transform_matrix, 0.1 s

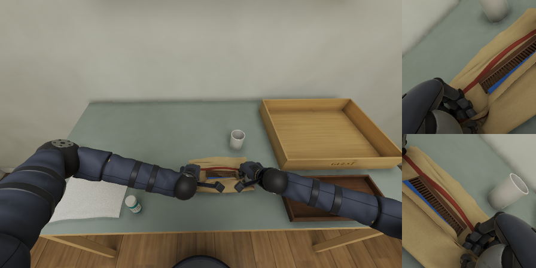R 452 -178 13, 0 0 -100, 97 23 0, 4, tips 17 44 119, 21 61 123, 4 64 124, -13 65 122, -28 67 109. L 442 23 13, 0 0 -100, -100 9 0, 4, tips 16 -43 120, 21 -60 123, 4 -65 123, -12 -64 122, -28 -66 109. Base. Head 0 49. Camera 128 0 673, 66 0 -75, 0 -100 0
right matrix: -0.233 0.972 -0.003 0.452 0.972 0.233 -0.001 -0.178 0.000 -0.003 -1.000 0.013; gripper: 0.004; thumb: 0.017 0.044 0.119; index: 0.021 0.061 0.123; middle: 0.004 0.064 0.124; ring: -0.013 0.065 0.122; little: -0.028 0.067 0.109
left matrix: -0.085 -0.996 0.003 0.442 -0.996 0.085 -0.001 0.023 0.001 -0.003 -1.000 0.013; gripper: 0.004; thumb: 0.016 -0.043 0.120; index: 0.021 -0.060 0.123; middle: 0.004 -0.065 0.123; ring: -0.012 -0.064 0.122; little: -0.028 -0.066 0.109
base: 0.000 0.000 0.000
head: -0.001 0.850

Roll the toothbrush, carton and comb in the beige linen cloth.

right matrix: -0.233 0.973 -0.003 0.450 0.973 0.233 -0.001 -0.178 -0.001 -0.003 -1.000 0.013; gripper: 0.000; thumb: 0.017 0.047 0.118; index: 0.021 0.057 0.122; middle: 0.004 0.060 0.124; ring: -0.013 0.061 0.122; little: -0.028 0.064 0.109
left matrix: -0.085 -0.996 0.002 0.440 -0.996 0.085 -0.001 0.023 0.001 -0.002 -1.000 0.014; gripper: 0.000; thumb: 0.017 -0.048 0.118; index: 0.020 -0.055 0.122; middle: 0.004 -0.062 0.123; ring: -0.012 -0.062 0.122; little: -0.028 -0.064 0.109
